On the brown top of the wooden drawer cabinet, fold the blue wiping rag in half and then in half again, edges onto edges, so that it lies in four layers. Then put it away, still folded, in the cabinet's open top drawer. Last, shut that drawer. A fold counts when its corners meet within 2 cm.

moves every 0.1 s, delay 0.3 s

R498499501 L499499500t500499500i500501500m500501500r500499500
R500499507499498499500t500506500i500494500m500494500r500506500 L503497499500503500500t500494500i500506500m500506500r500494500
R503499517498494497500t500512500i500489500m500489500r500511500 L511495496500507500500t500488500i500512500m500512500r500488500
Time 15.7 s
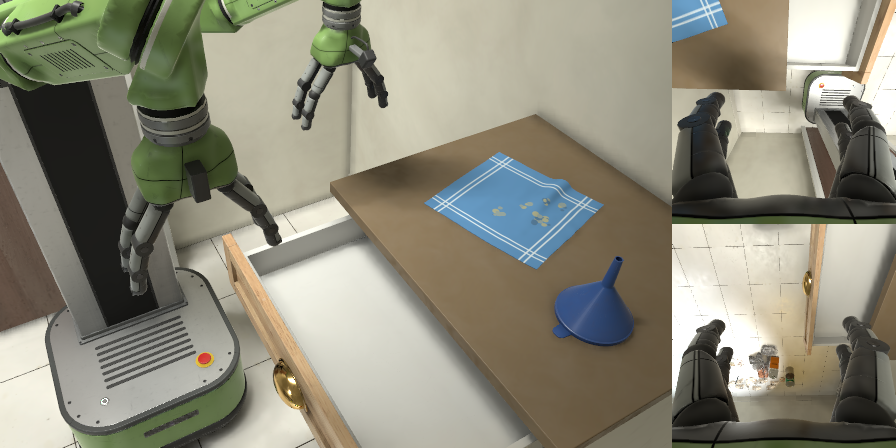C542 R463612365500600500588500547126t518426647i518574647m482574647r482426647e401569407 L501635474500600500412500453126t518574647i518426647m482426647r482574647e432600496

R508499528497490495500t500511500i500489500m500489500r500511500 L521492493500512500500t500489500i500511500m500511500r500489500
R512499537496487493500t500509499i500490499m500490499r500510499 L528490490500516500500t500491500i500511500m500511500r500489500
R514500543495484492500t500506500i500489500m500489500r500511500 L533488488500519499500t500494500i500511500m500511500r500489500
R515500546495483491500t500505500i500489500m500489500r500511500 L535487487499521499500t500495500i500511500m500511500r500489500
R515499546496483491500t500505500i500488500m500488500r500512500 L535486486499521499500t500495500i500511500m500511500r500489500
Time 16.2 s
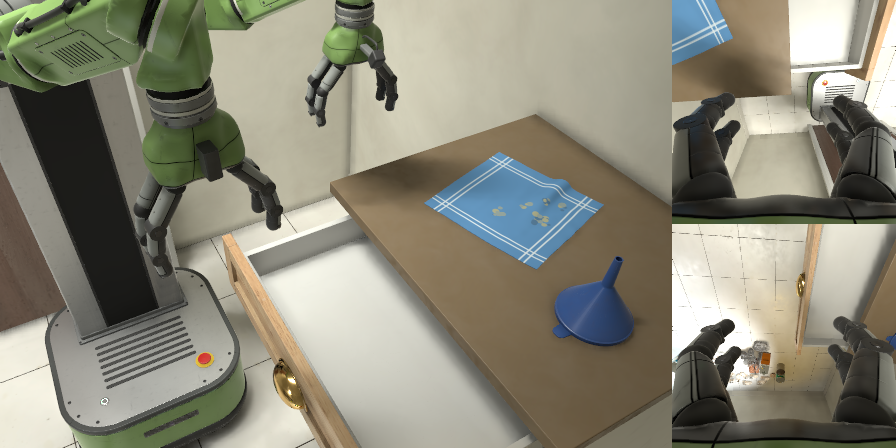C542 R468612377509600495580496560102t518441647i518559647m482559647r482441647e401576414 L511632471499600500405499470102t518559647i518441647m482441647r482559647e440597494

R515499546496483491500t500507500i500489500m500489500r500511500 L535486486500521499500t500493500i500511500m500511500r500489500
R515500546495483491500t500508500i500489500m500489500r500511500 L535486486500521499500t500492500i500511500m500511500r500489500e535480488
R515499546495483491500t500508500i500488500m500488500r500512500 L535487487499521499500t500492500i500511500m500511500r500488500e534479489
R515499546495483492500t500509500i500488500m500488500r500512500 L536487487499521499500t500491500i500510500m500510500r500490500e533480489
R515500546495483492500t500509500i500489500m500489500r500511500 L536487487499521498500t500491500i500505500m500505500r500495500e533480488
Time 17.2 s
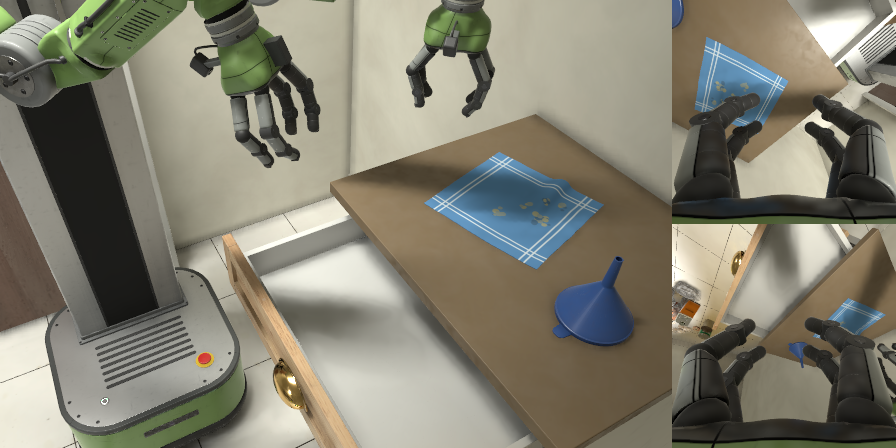C542 R487612423542590494528493596048t518466647i518530647m482530647r482470647e396596439 L548620457499600501409499542056t518539647i518467647m482467647r482533647e476576481

R514499542496484491500t500508499i500494499m500494499r500506499 L533488488499519498500
R511500535496487493500t500499501i500510503m500510503r500490503 L527490490499516499500i500497500m500497500
R507500526497490495500 L520491492500512499500
R503499515499494496500 L511495496500508499500
R500499506500497498500 L503497498
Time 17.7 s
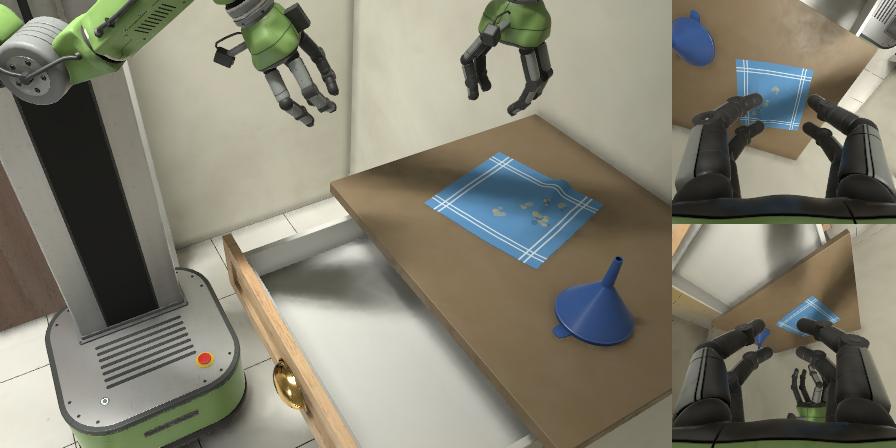C542 R494612442555584499503499600033t518473646i518522645m482522645r482478645e395600448 L564615451499600500426499567049t518533647i518468647m482468647r482532646e492563476

hold
Ri500501500m500501500
hold
hold
L498499502
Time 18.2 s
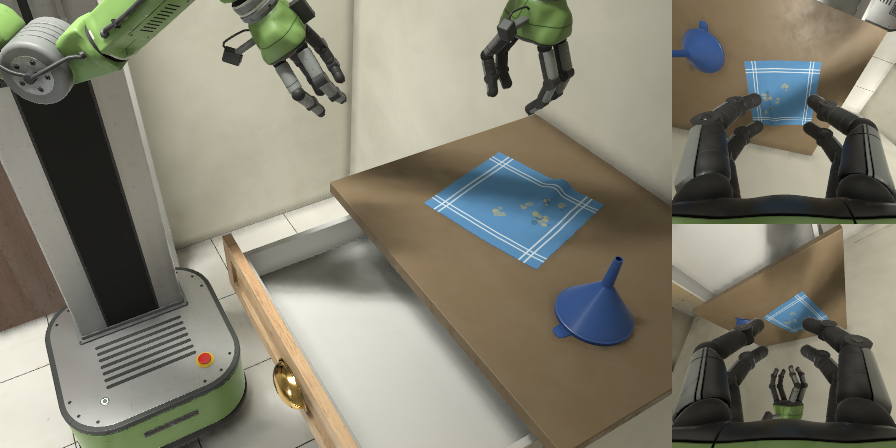C542 R496612446557582502497500600041t518471646i518529647m482529647r482472647e394601449 L567614449500600500431500572050t518533647i518467647m482467647r482533646e494560475

R497499500 L497498502
hold
hold
R498498501 L497499501
hold
R499499501
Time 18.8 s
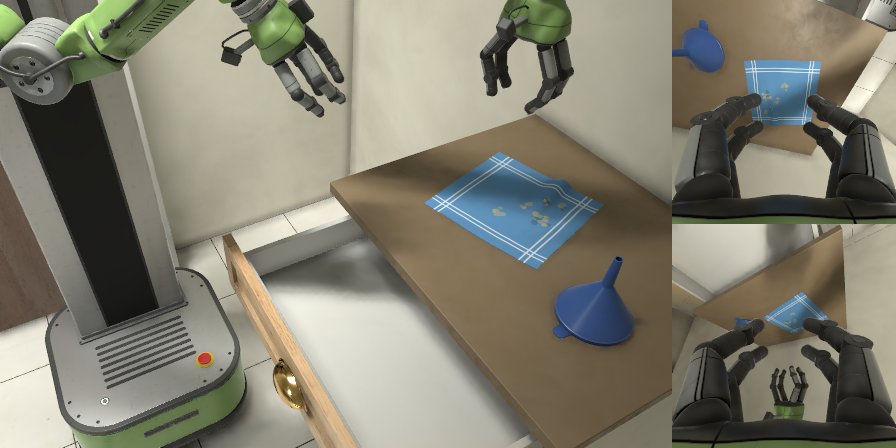C542 R495612446557582502497500600042t518471646i518529647m482529647r482472647e394601449 L567614450500600500431500572050t518533647i518467647m482467647r482533646e494561475

R499503500 L498502501
R498508500e502509500 L498507501e501511500
R498514500e503516500 L497514500e501518500
R498520500e503522500 L497520500e501522500
R499523500e502523500 L499523500e501523500
R498529501e500526500 L498528501e501527500
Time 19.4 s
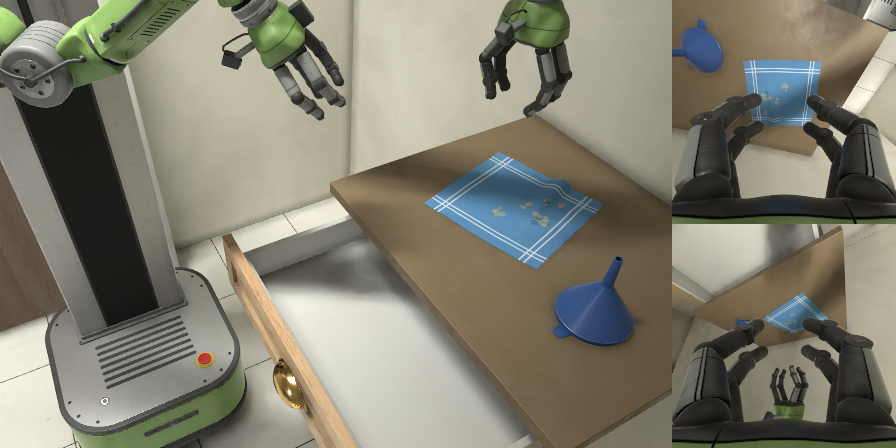C542 R495615446557582502497500600042t518471646i518529647m482529647r482472647e394605449 L567617450500600500431500572050t518533647i518467647m482467647r482533646e494565475

R499528501e500526500 L498528501e501528500
R498527501e500525500 L498526501e501527500
R498523500e501523500 L498523501e501524500
R498523500e501522500 L498522501e501522500
R498522500e502522500 L498521501e501522500
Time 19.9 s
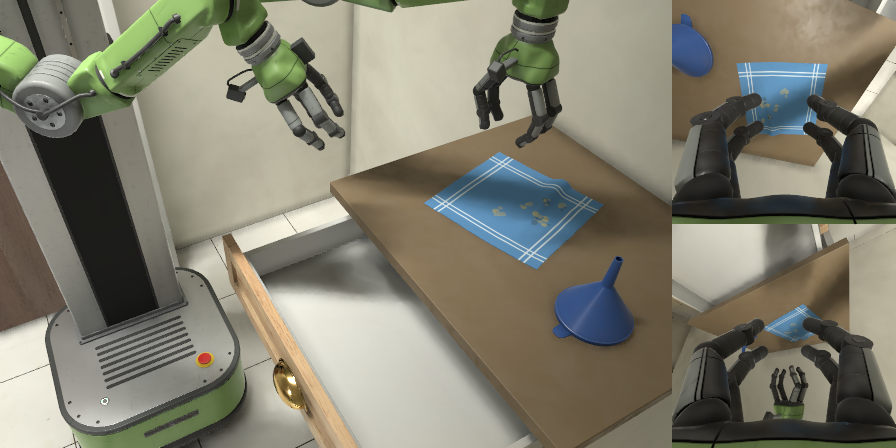C542 R496629446557582502497500600042t518471646i518529647m482529647r482472647e394618449 L567631450500600500431500572050t518533647i518467647m482467647r482533646e494578475

R499522501e502522500 L498521500e501522500
R499521501e502522500 L498521500e501522500
R499522501e501522500 L498522500e501523500
R498521500e501522500 L498521501e501522500
R498522500e501522500 L498522501e501523500
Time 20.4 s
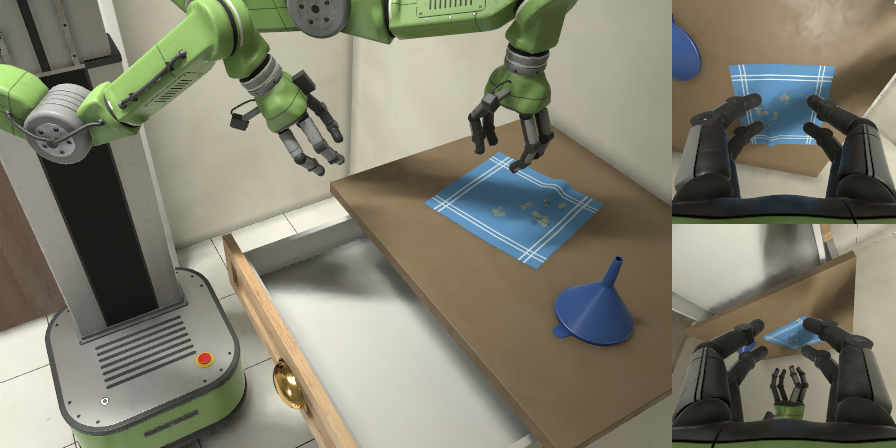C542 R496641446557582502497500600042t518471646i518529647m482529647r482472647e394630449 L567643450500600500431500572050t518533647i518467647m482467647r482533646e494590475

R498521500e501522500 L498521501e501522500
R498522500e501522500 L498521501e501522500
R499521500e502521500 L498520501e501521500
R499518501e503520500 L498518501e501520500
R499512501e504516500 L498512500e501515500
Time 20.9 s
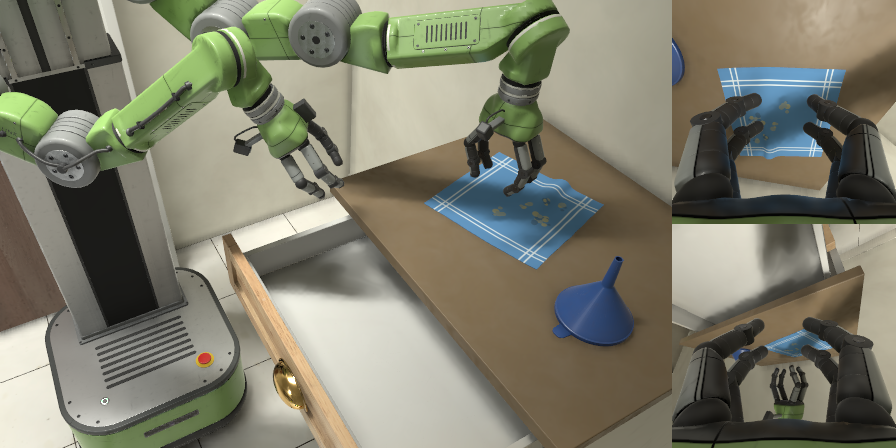C542 R495653446557582502497500600042t518471646i518529647m482529647r482472647e394642449 L567655450500600500431500572050t518533647i518467647m482467647r482533646e494602475

R498505501 L498505500
hold
R498499500
hold
hold
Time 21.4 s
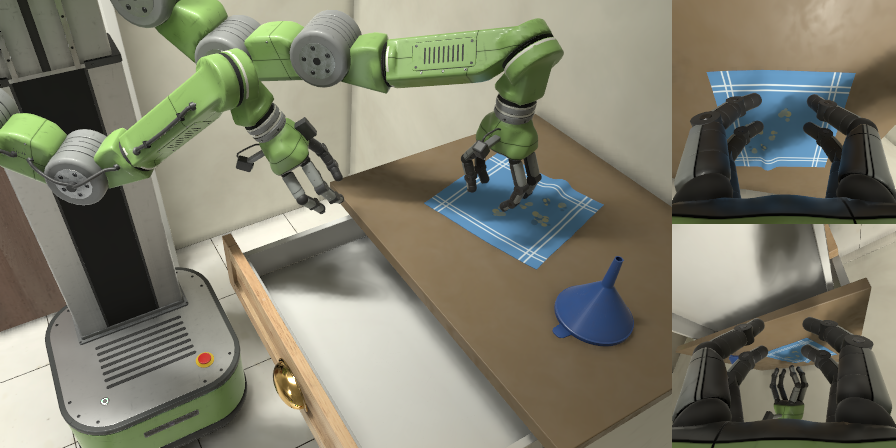C542 R495658446557582502497500600042t518471646i518529647m482529647r482472647e394648449 L567661450500600500431500572050t518533647i518467647m482467647r482533646e494608475

L499501501
L501511501
L503522501
L504529501500499499500
L505528501
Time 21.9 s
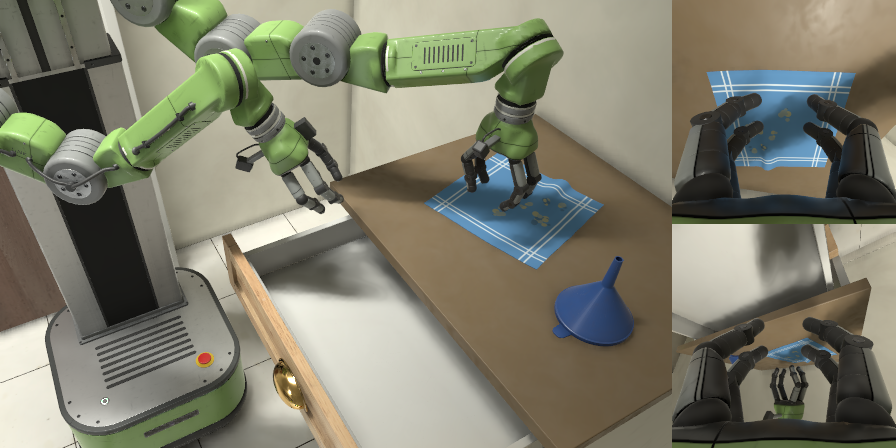C542 R495658446557582502497500600042t518471646i518529647m482529647r482472647e394648449 L568664450500600500431500572050t518533647i518467647m482467647r482533646e495609475

L502522501
L500514501
L499510501
L498510501
hold
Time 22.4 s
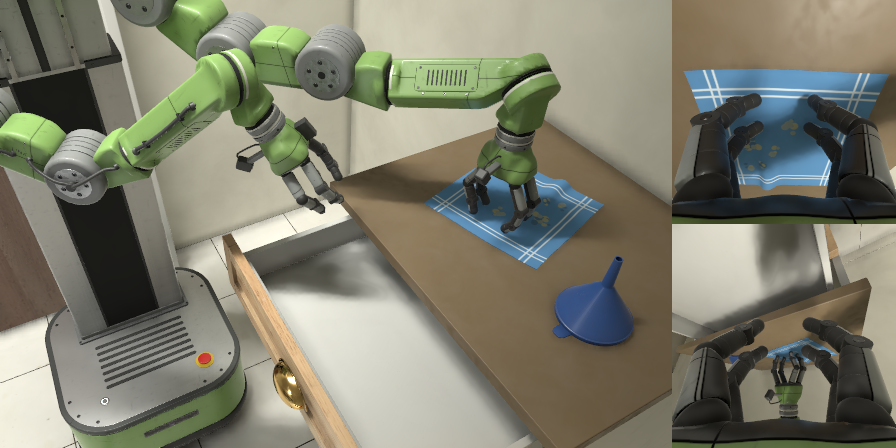C542 R495658446557582502497500600042t518471646i518529647m482529647r482472647e394648449 L570676450500600500430500572050t518533647i518467647m482467647r482533646e496615475

L498502501
hold
hold
L487503501500502501500
L475503502500505501500
L467503502500506500500t500501500r500501501
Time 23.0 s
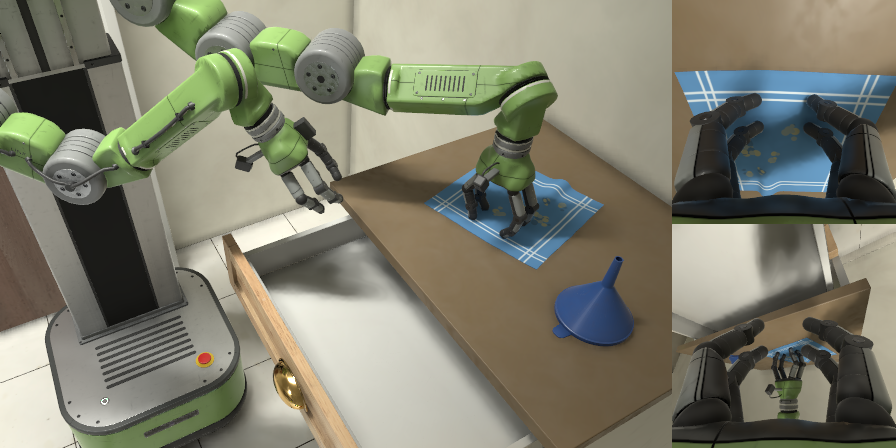C542 R495658446557582502497500600042t518471646i518529647m482529647r482472647e394648449 L570677450501600500430501572050t518533647i518467646m482467646r482533646e496616475

L465503502500506500500
L465503502500506501500
Re501500500 L466503502500506501500e474512505
L466503502500506501500r500503501
L466503502500506501500
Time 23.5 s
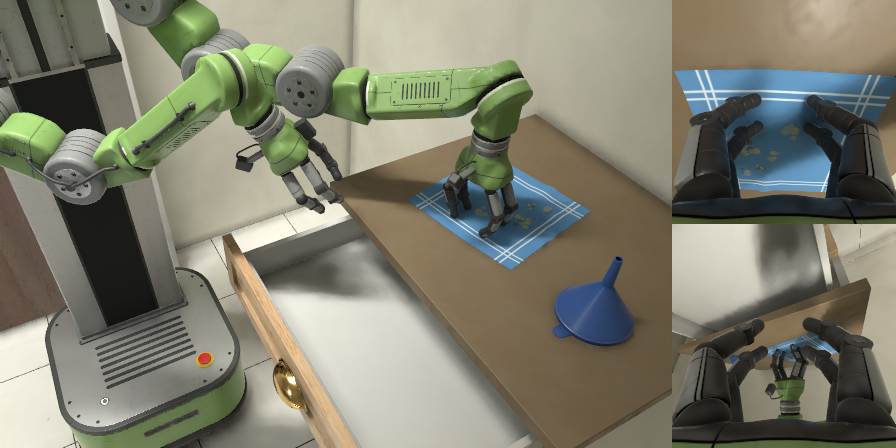C542 R495658446557582502497500600042t518471646i518529647m482529647r482472647e394648449 L558677451501600500436501577050t518532646i518467646m482467646r482531646e484627477

L466503502500506501500r500504501
L466503502500506502500t500502500
L466503502500506502500r500504501
L466503502500506501500r500504501
L468503502500506501500r500504501
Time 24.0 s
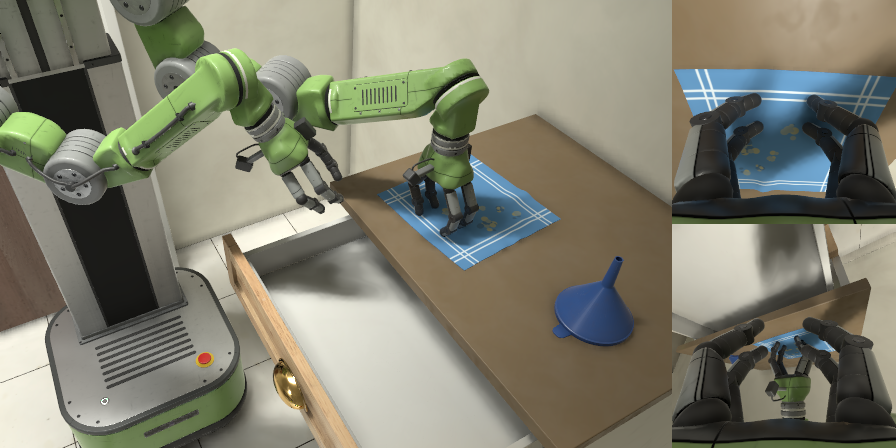C542 R495658446557582502497500600042t518471646i518529647m482529647r482472647e394648449 L542677452502600500445501584050t518533646i518467646m482467646r482532646e470632480

L472503502500505501500r500504501
L481503501r500504501
Lt500500501
Li500500501
hold
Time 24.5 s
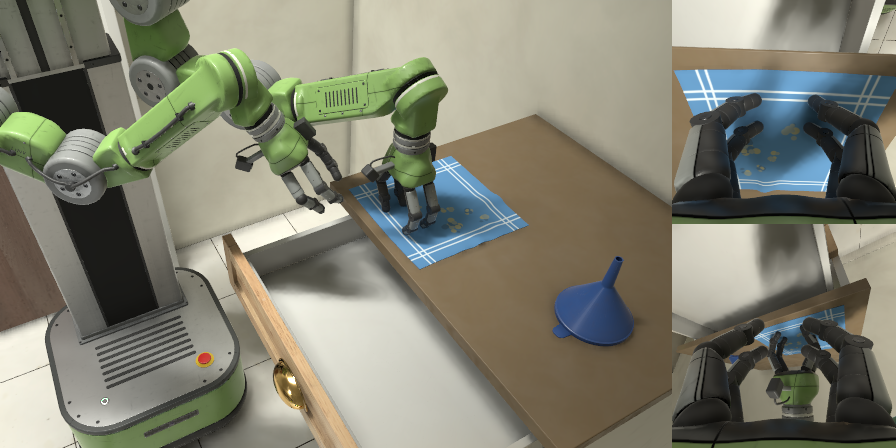C542 R495658446557582502497500600042t518471646i518529647m482529647r482472647e394648449 L527677453502600500453501589051t518534646i518467646m482467646r482533647e458635483

Lt500499500
hold
Lt500496499i500503500m500503500r500499500
Lt500494500i500505500m500505500r500495500
hold
Lt500495500i500505500m500505500r500495500
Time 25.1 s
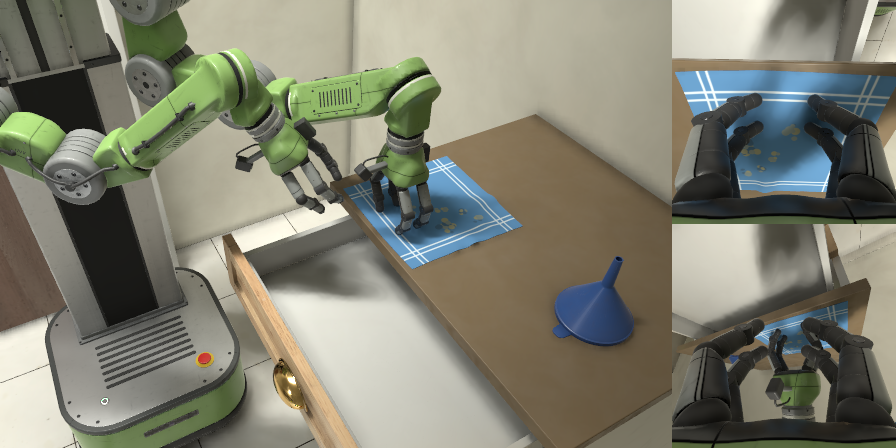C542 R495658446557582502497500600042t518471646i518529647m482529647r482472647e394648449 L527677453501600500453501588049t518533647i518468647m482467646r482533647e459634483

Lt500494500i500505500m500505500r500495500
Lt500494500i500505500m500505500r500495500
Lt500495500i500505500m500505500r500495500
Lt500495500i500505500m500505500r500495500
Lt500495500i500505500m500505500r500495500
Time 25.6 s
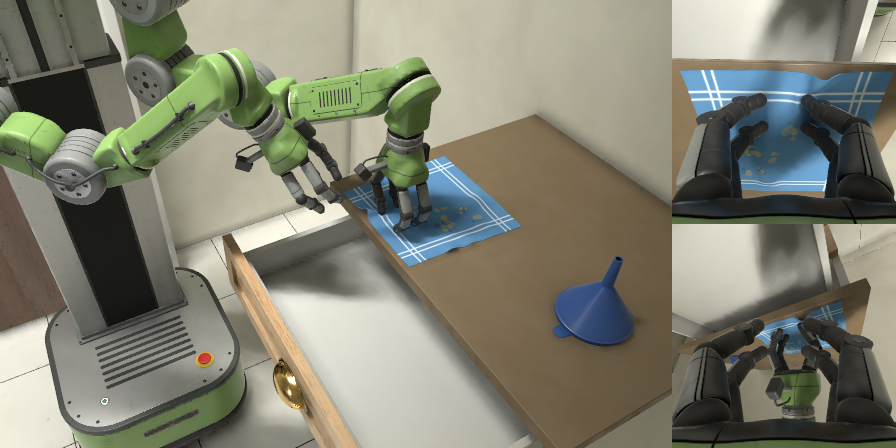C542 R495658446557582502497500600042t518471646i518529647m482529647r482472647e394648449 L527677453501600500453501588032t518523647i518475647m482475646r482527646e459634483

Lt500495500i500505500m500505500r500495500
Lt500495500i500505500m500505500r500496500
Lt500495500i500504500m500505500r500496500
Lt500495500i500504500m500504500r500496500
Lt500496500i500504500m500504500r500496500
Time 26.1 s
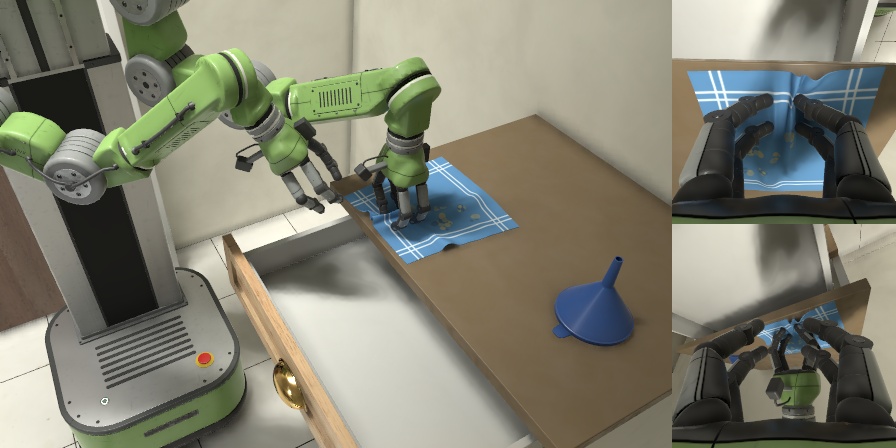C542 R495658446557582502497500600042t518471646i518529647m482529647r482472647e394648449 L527677453501600500453501588018t518516646i518482646m482482646r482520646e459634483

Lt500496500i500504500m500504500r500496500
Lt500496500i500504500m500504500r500496500
Lt500496501i500504501m500504501r500496501
Lt500496501i500504501m500504501r500497501
Lt500496500i500504500m500504500r500496500
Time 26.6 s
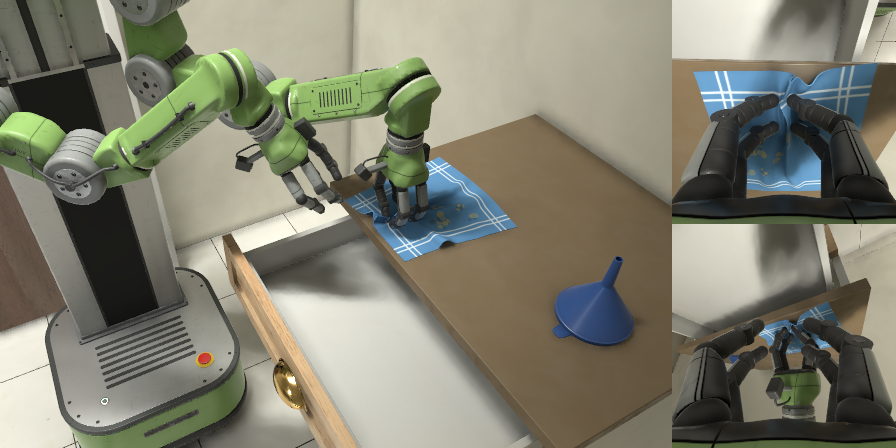C542 R495658446557582502497500600042t518471646i518529647m482529647r482472647e394648449 L527677453501600500453501588005t518509646i518488646m482488646r482514646e459634483

Lt500494500i500506500m500505500r500495500
Lt500499500m500505500r500495500
Lt500499499i500502499m500505500r500495500
Lm500506500r500494500
Lt500497499i500503499m500505499r500497499
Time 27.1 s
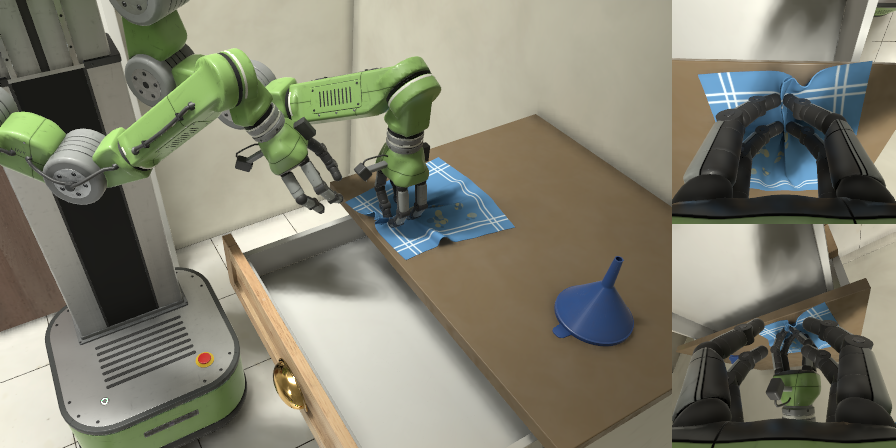C542 R495658446557582502497500600042t518471646i518529647m482529647r482472647e394648449 L527677453501600499453501588000t518506648i518490648m482493647r482510647e459634483

Lt500486494i500519492m500518491r500482491
Lt500476486i500533480m500532478r500467479
Lt500469479i500543469m500541467r500457468
hold
Lm500541468r500458469
hold
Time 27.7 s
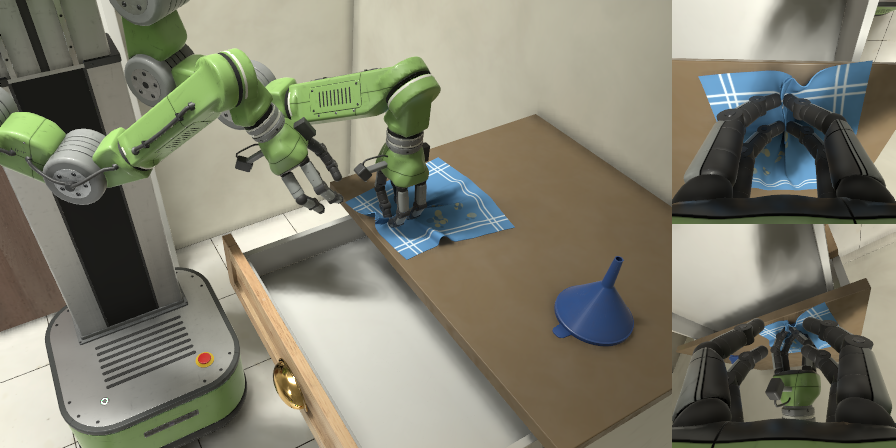C542 R495658446557582502497500600042t518471646i518529647m482529647r482472647e394648449 L527677453501600500453501588000t518505647i518490647m482494647r482510647e458634483

hold
L498501501
L498499501t500470480i500542470m500540469r500458470
L498498501t500482488i500530481m500528481r500470481
L498497500t500505497i500504495m500500495r500497495
Lt500522499i500483499m500479499r500517499
L498497500t500524500i500478500m500476500r500521500
L499497501i500479502m500478502r500520502
L499495501t500506501i500491501m500490501r500509501
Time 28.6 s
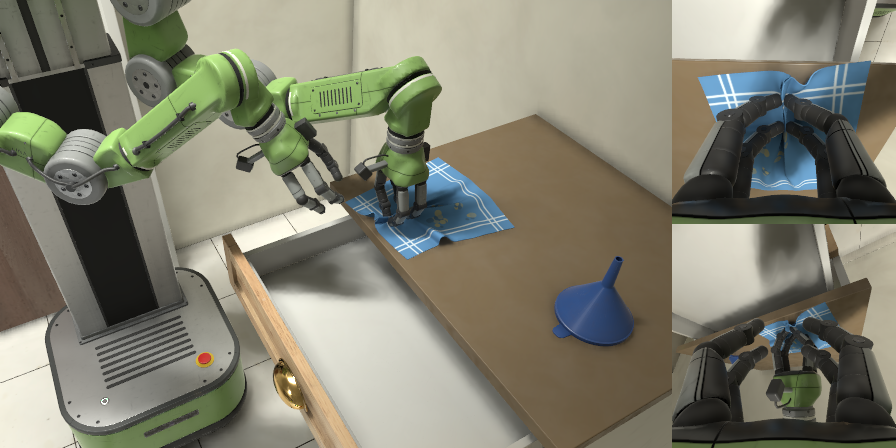C542 R495658446557582502497500600042t518471646i518529647m482529647r482472647e394648449 L527676453500600500453500588001t518509645i518492645m482493645r482509645e458634483

L499490500m500498500
R501500501 L499484500
R510500502 L499477500t500499500
R521502503500501500500 L501475502r500499500
R533503504 L512481508
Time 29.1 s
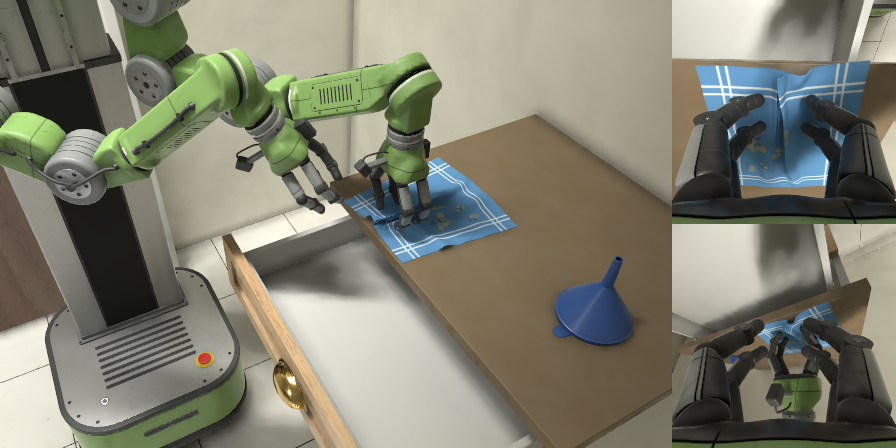C542 R495658446557582502497500600042t518471646i518529647m482529647r482472647e395648449 L527674452500600500453500588043t518530647i518470646m482471647r482530647e459631483

R540505505500501501500 L525491514
R544504506 L539497520
R543504506500501500500 L547497524500501500500e537486503
R535503505500501500500 L549496527
R524501503 L547495526
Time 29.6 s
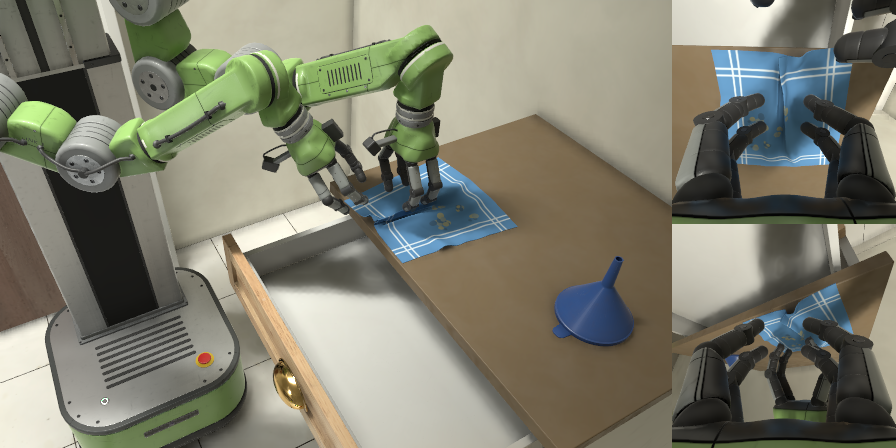C542 R513661448556583501499500600042t518471646i518529647m482529647r482472647e406636450 L536666457500600500453500588043t518529647i518470646m482471646r482529647e467625483

R512499502 L539495522
L529496517
L515498510
hold
L499499500
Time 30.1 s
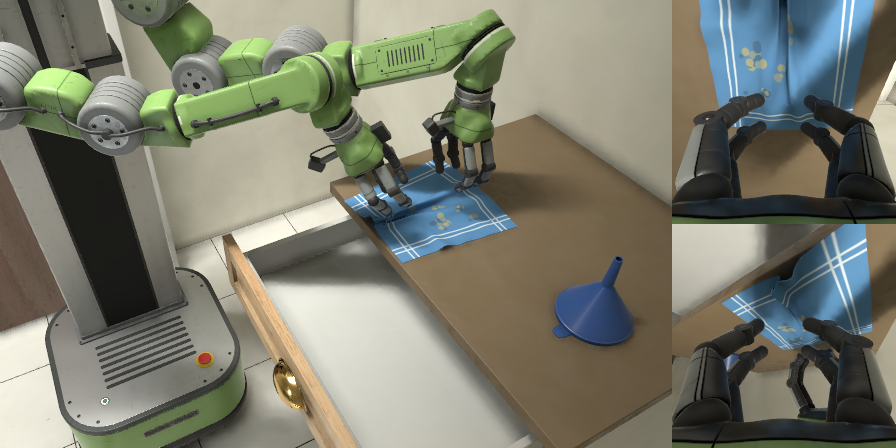C542 R525662450555584500499500600042t518471646i518529647m482529647r482472647e413624451 L557664468499600500454500589043t518529647i518470646m482471646r482529647e485617485

hold
hold
hold
hold
hold
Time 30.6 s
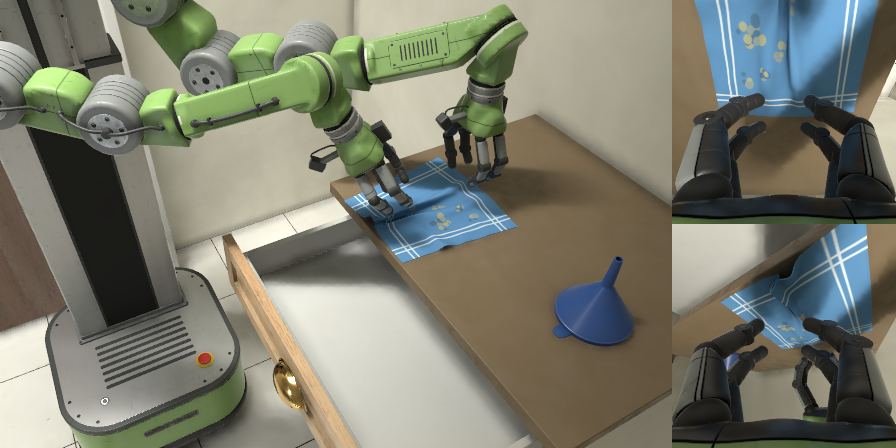C542 R524662450555583500499500600042t518471646i518529647m482529647r482472647e413624451 L560664470500600500454500589043t518529647i518470646m482471646r482529647e486617486

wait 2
R498507500500501499500 L499509499500499500500
R498515499500502498500 L499519499500498500500
R498518499500502498500 L498524499500498500500
R498515499500501498500 L498520500500498500500
R498513500 L499515500
R498513500 L499511501
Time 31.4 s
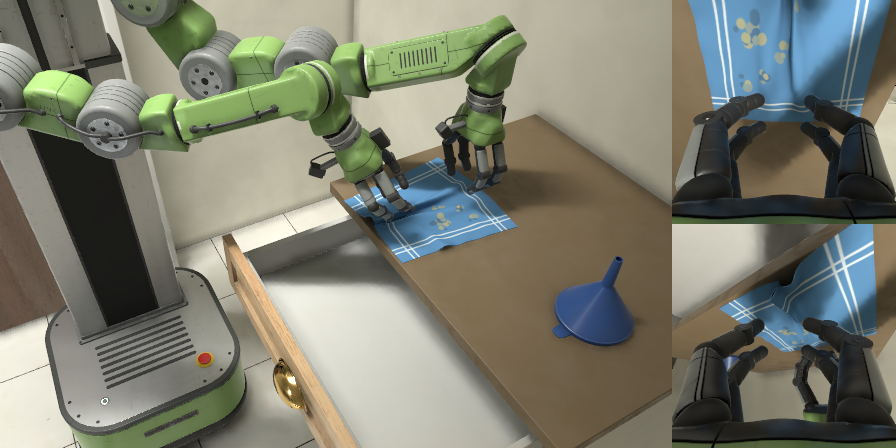C542 R524667449557582499502500600042t518471646i518529647m482529647r482472647e412628451 L560671469500600500452500588043t518529647i518470646m482471646r482529647e486621485

R498511500 L498509501
R498510500 L498508500
R498507500 L498505500
hold
hold
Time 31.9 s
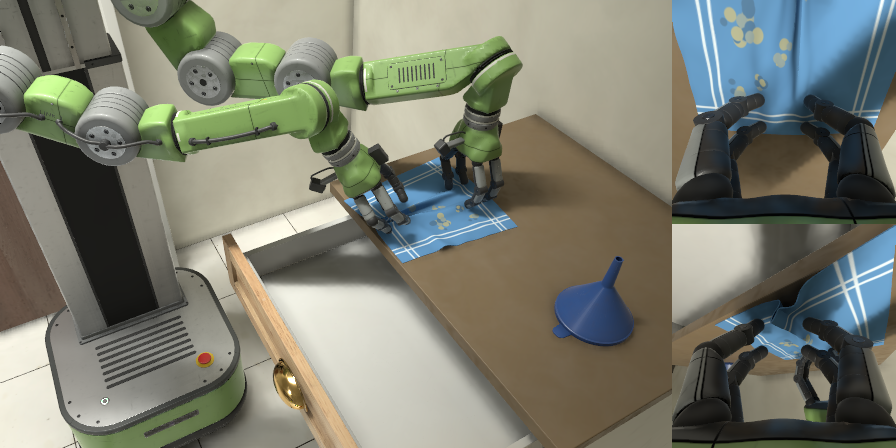C542 R524674449558582499502500600042t518471646i518529647m482529647r482472647e411630451 L560677469500600500451500587043t518529647i518471646m482471646r482529646e485625486

Rt500502500i500497500m500497500r500503500 Lt500497500i500503500m500502500r500498500
Rt500504500i500495500m500495500r500505500 Lt500495500i500505500m500504500r500495500
Rt500504500i500495500m500495500r500505500 Lt500495500
Rt500504500i500495500m500495500r500505500 Lt500495500i500505500m500504500r500496500
Rt500504500i500495500m500495500r500505500 Lt500495500i500504500m500504500r500496500
Rt500504500i500495500m500495500r500505500 Lt500495500i500504500m500504500r500496500
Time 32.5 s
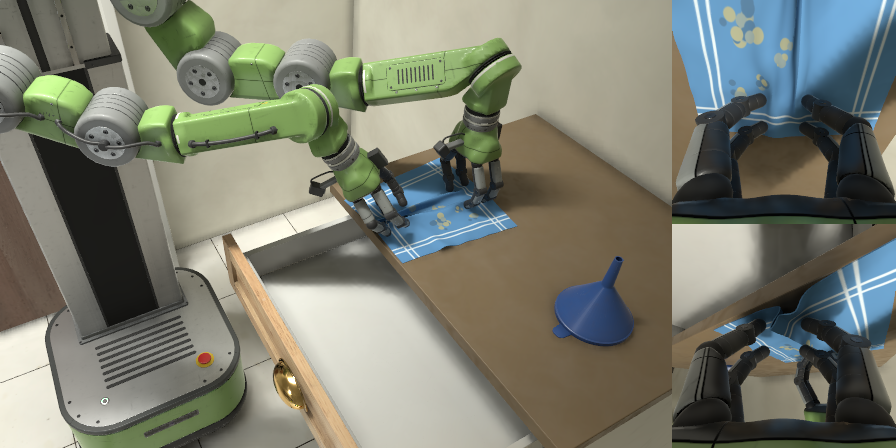C542 R524674449558582499502500600035t518475646i518525647m482525647r482476647e411630451 L560677469500600500451500587035t518525647i518474646m482474646r482525646e486626485

Rt500504500i500495500m500495500r500505500 Lt500495500i500504500m500504500r500496500
Rt500504500i500494500m500495500r500505500 Lt500495500i500504500m500504500r500496500
Rt500504501i500494500m500495500r500505500 Lt500496500i500504500m500504500r500496500
Rt500504501i500494500m500494500r500506500 Lt500496500i500504500
Rt500505500i500494500m500494500r500506500 Lt500496501i500504501m500504501r500497501
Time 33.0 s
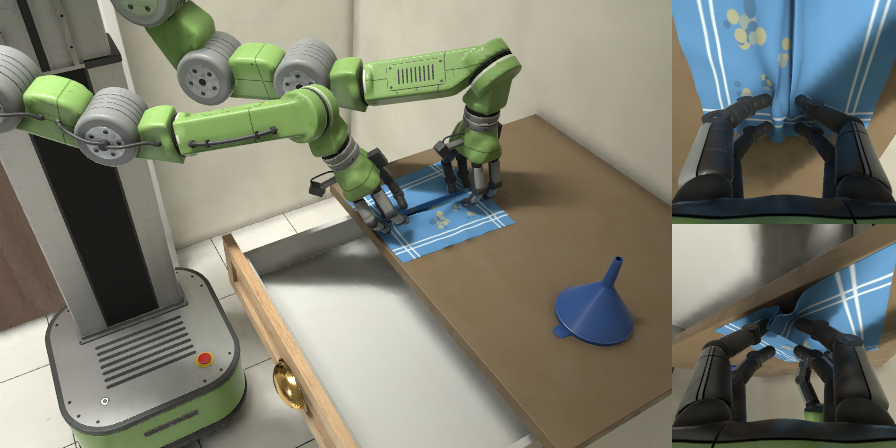C542 R524674449558582499502500600021t518481646i518518647m482518647r482483647e411630451 L560677469500600500451500587021t518517646i518480646m482480646r482520646e486626485

Rt500506500i500494500m500494500r500506500 Lt500496501i500504501r500497501
Rt500506500i500494500m500494500r500506500 Lt500496500i500504500m500504500r500496500
Rt500506500i500494500m500494500r500506500 Lt500495500i500505500m500505500r500495500
Rt500506500i500494500m500494500r500506500 Lt500495500i500505500m500505500r500495500
Rt500506499i500494499m500494499r500506499 Lt500495500i500505500m500505500r500496500
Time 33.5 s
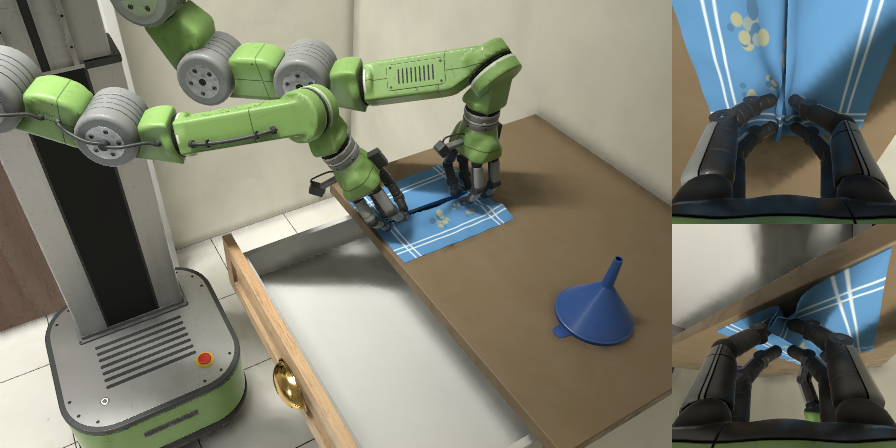C542 R524674449558582499502500600003t518490647i518509647m482509647r482492647e411630451 L560677469500600500451500587008t518510647i518486647m482485646r482514646e486626485

Rt500507499i500493499m500493499r500507499 Lt500495500i500505500m500505500r500495500
Rt500504498i500495498m500495498r500505498 Lt500495500i500506500m500505500r500495500
Rt500514493i500481490m500481490r500519490 Lt500499499m500505500r500495500
Rt500524486i500466479m500467479r500533479 Li500502499m500506500r500494500
Rt500532479i500456467m500458467r500542467 Lt500499499m500507499r500493499
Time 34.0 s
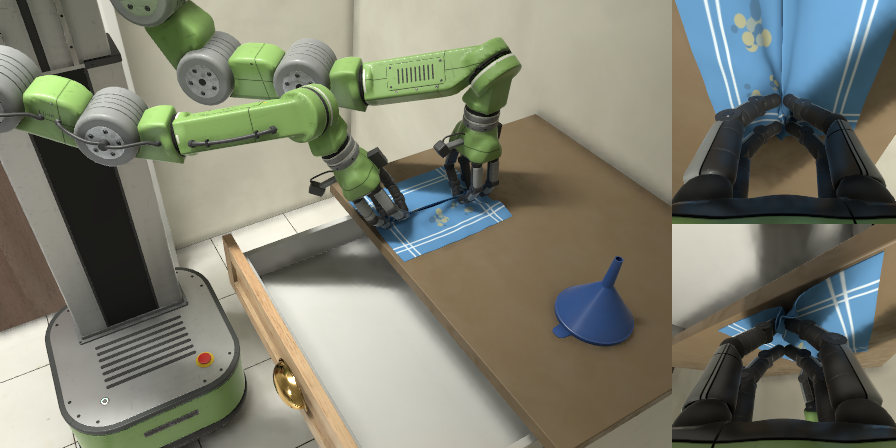C542 R524674449558582499502500600000t518492648i518508648m482507648r482494648e411630451 L560677469500600500451500587000t518506648i518489648m482491647r482508647e486625486

Rt500532479m500458467r500542467 Lt500497499i500505498m500504498r500496498
Lt500487494i500520491m500519490r500481490
Lt500476486i500534479m500534478r500467478
Lt500470480i500543469m500542468r500458468
hold
hold
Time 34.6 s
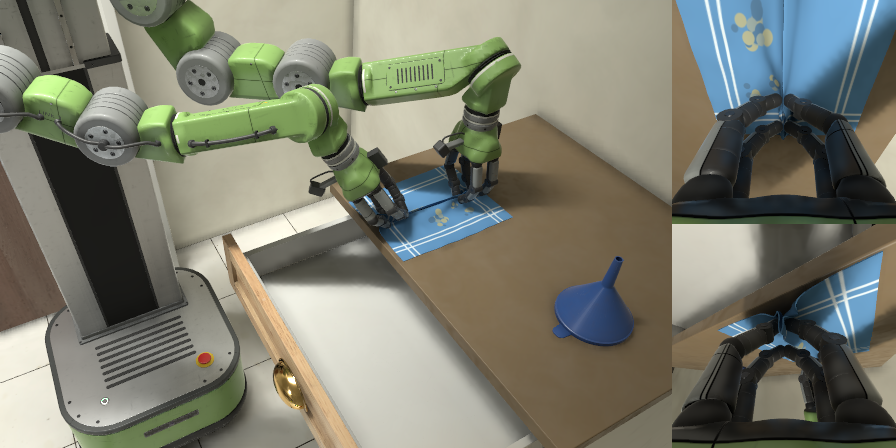C542 R524674449558582499502500600000t518493647i518507648m482505647r482496647e411630451 L560677469500600500451500587000t518506647i518490647m482492647r482507647e485626485

Lr500459469
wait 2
R499499500 L498502501
R500495499 L499497500
R500489498 L500490498
R501484497t500530481i500458470m500461471r500539471 L501484497
R500483497t500524487i500466479m500468480r500532480 L500481497
R499484497t500518491i500474486m500477487r500523487 L499482497
R500486497t500517492i500475487m500477488 L500484498
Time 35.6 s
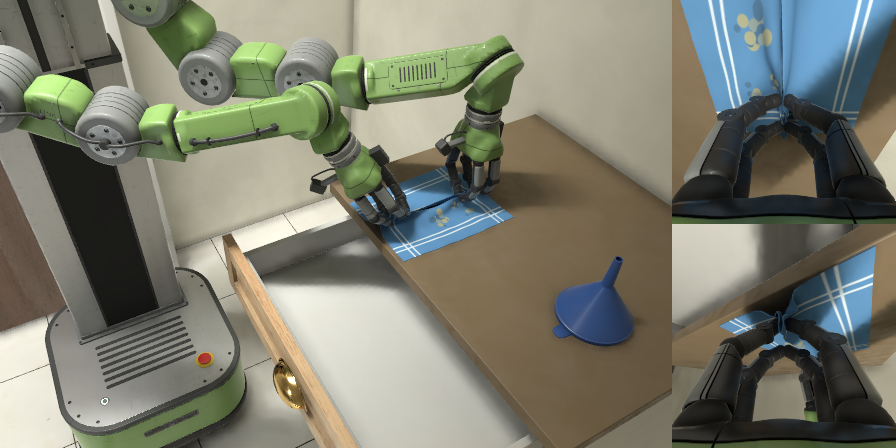C542 R525670448558582499502500600000t518493647i518507648m482505647r482496647e412629451 L561673468500600500451500587000t518506647i518490647m482492647r482507647e486623485

R500491498 L500489499
Rr500523487
hold
hold
hold
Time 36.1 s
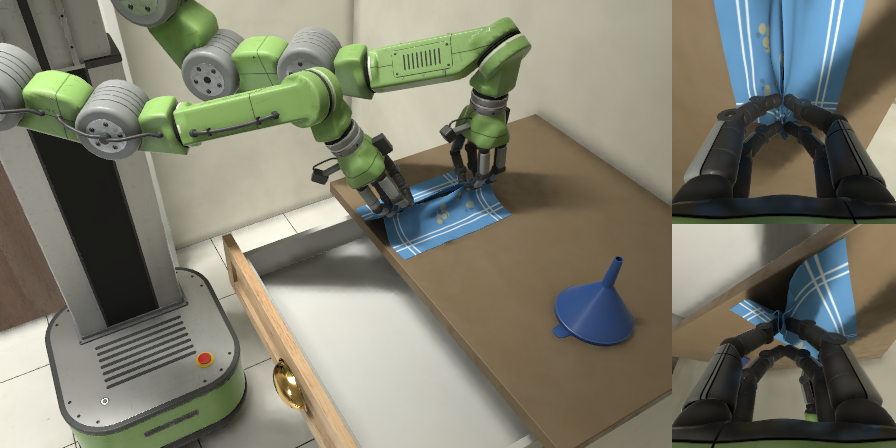C542 R526666447557582499502500600000t518493648i518508648m482505648r482495647e413626450 L562668467500600500451500587000t518506647i518490647m482492647r482507647e487620484

hold
R498498501
hold
hold
R497499500
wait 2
R499497499 L499497499
R502486494 L502486494
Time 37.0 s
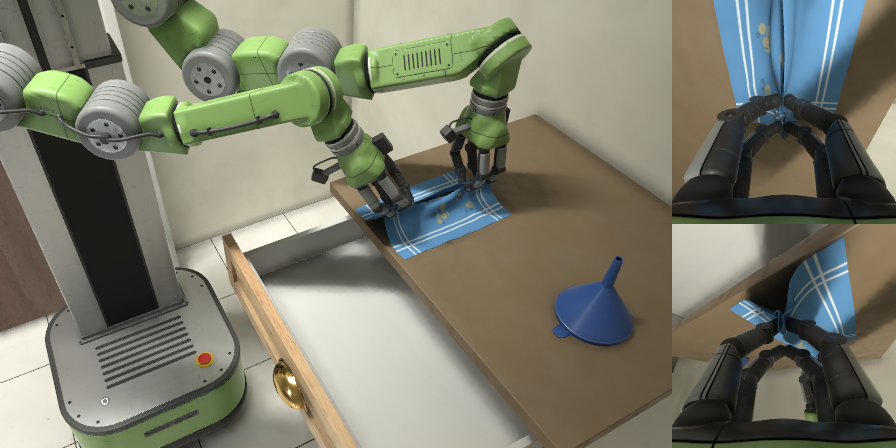C542 R526666447558582499502500600000t518493648i518508648m482505648r482495647e413626450 L562668467500600500451500587000t518506647i518490647m482492647r482507647e487620484

R506473488 L506473487
R509463483 L509463483
R507464485 L508463485
R498478501 L499477501
R488496519 L488495520
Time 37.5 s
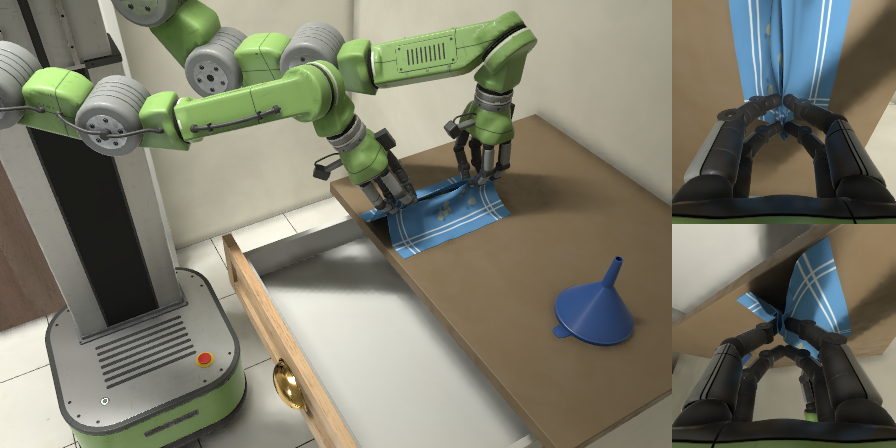C542 R528659444558582499502500600000t518493648i518508648m482505648r482495647e416619448 L564661464500600500451500587000t518506647i518490647m482492647r482507647e491612482

R482511530t500519490i500473485m500474485r500525485 L482511530
R482516530t500517491i500475487m500476487r500523487 L482516530
R483523527t500519490i500473485m500474485r500525485 L483523527500500500500
R485527524t500517491i500475487m500476487r500523487 L485526524
R486528522 L486528523
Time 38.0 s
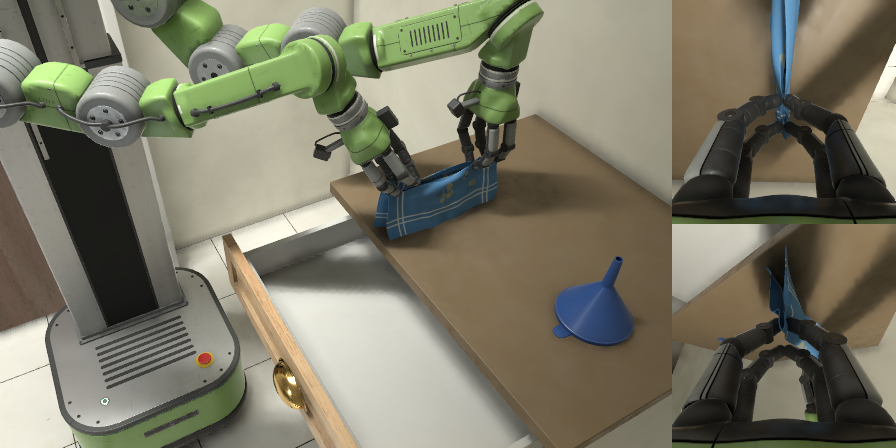C542 R524655450558582499502500600000t518493647i518507648m482505648r482495647e413624452 L560658470500600500451500587000t518506647i518490647m482492647r482507647e487614486

R485528524 L486527523
R486525523 L486525522
R488521520 L488521520
R492512511e496507504 L492513512e493502505
Re498504502
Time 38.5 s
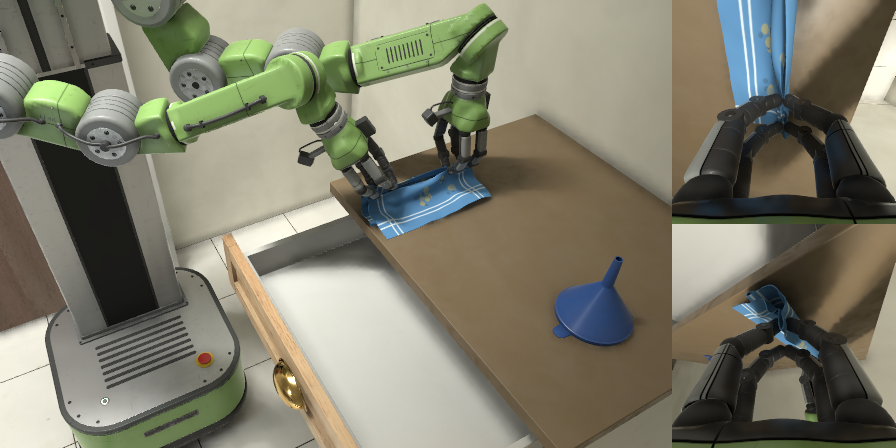C542 R517669462558582499502500600000t518493647i518507648m482505648r482495647e406637457 L554672482500600500451500587000t518506647i518490647m482492647r482507647e478626492

R499499500
hold
hold
hold
R494499506 L495498507
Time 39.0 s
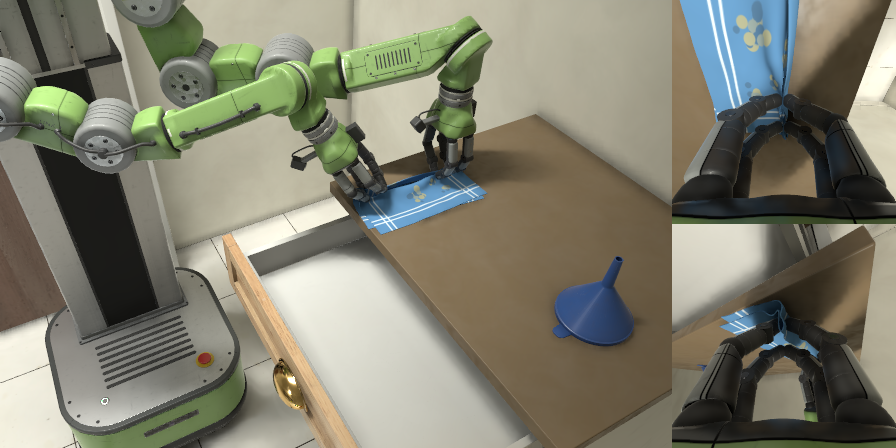C542 R516673465558582499502500600000t518493647i518507648m482505648r482495647e405639459 L552675485500600500451500587000t518506647i518490647m482492647r482507647e476627493

R491498512 L492498513
R490498516 L490498516
R491497515 L490497514
R493499509 L493498509
hold
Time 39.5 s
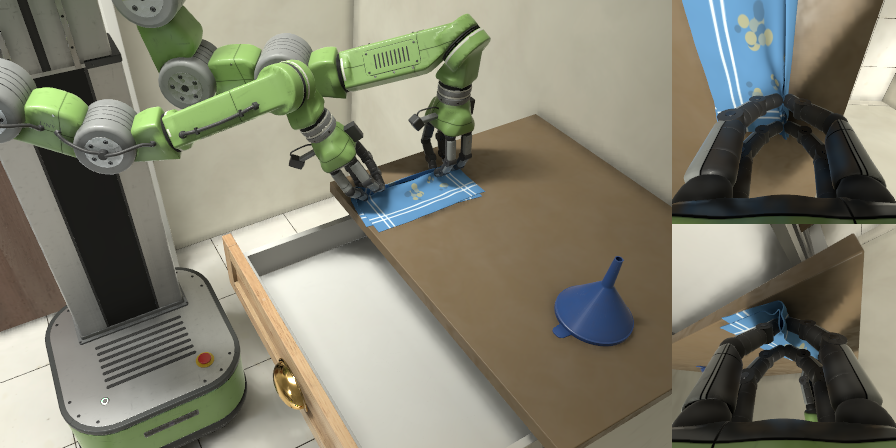C542 R514672469558582499502500600000t518493647i518507648m482505648r482495647e403641460 L550675489500600500451500587000t518506647i518490647m482492647r482507647e474627495

L499499500
hold
R499499501
hold
Rm500477487
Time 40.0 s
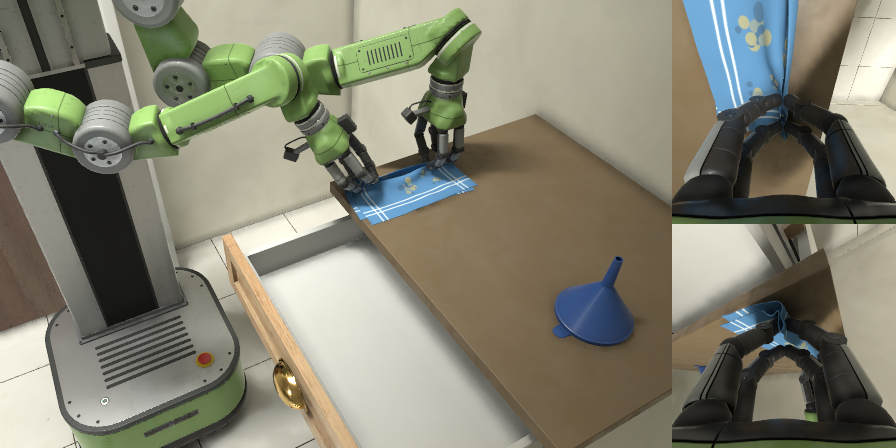C542 R512672471558582499502500600000t518493647i518507648m482505648r482495647e402642461 L549675491500600500451500587000t518506647i518490647m482492647r482507647e473628496

Rt500508495i500486492m500487492r500512492
Rt500491499i500506498m500508498r500492498
Rt500480499i500520499m500522499r500478499
Rt500478500i500523500m500523500r500477500
Rt500486500i500517500r500483501
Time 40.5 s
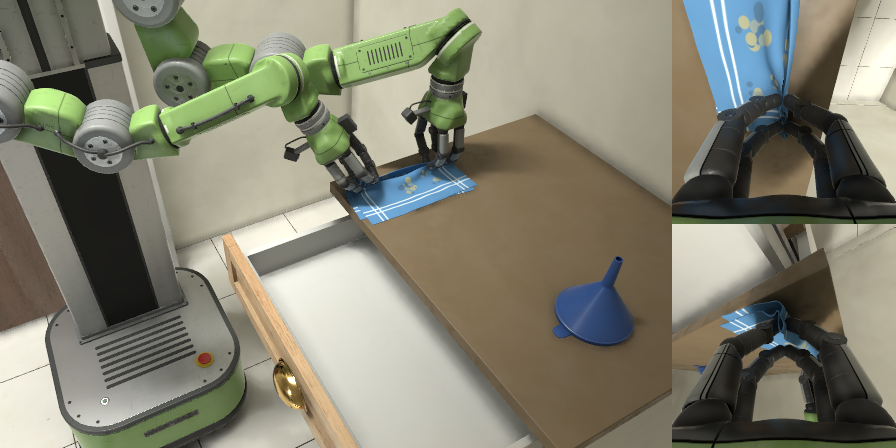C542 R512672471558582499502500600000t518492647i518507647m482506647r482495647e402642462 L549675491500600500451500587000t518506647i518490647m482492647r482507647e473628496

Rt500496500
Ri500502500
hold
hold
hold
